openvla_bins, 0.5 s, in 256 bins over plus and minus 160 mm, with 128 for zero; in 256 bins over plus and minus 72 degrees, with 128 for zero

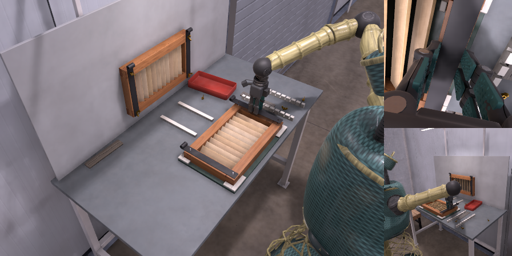R 311 -101 1628, -1 72 69, 61 -54 58, 32. Base. Camera 1127, 0 -72 -69

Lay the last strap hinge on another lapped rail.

128 131 132 128 128 128 50 128 128 128
